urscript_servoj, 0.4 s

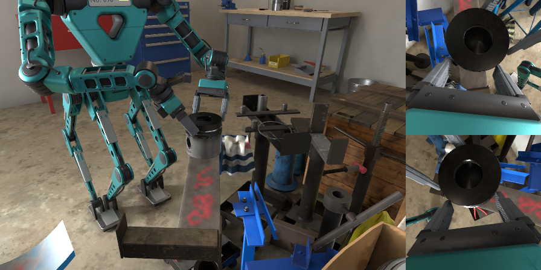R joints 47 18 -62 82 -118 62 -24, 497 36 640, 16 54 -83, 96 -28 0, 89. L joints 22 33 -31 101 -126 70 -25, 481 138 638, 32 -47 -82, -83 -55 0, 88. Torso joints 30. Camera 1138 -429 1000, -69 57 -45, 64 77 0
servoj([0.8287, 0.3116, -1.0903, 1.4366, -2.0632, 1.0822, -0.4187]) # right
rq_move(14) # right
servoj([0.3823, 0.5761, -0.5381, 1.7703, -2.2062, 1.2278, -0.4320]) # left
rq_move(16) # left
set_torso([0.030])

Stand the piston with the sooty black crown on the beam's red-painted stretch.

servoj([0.8788, 0.3255, -1.0200, 1.2778, -1.9025, 1.0529, -0.6283]) # right
rq_move(30) # right
servoj([0.5963, 0.3570, -0.6182, 1.4853, -2.1899, 1.2247, -0.5583]) # left
rq_move(30) # left
set_torso([0.031])
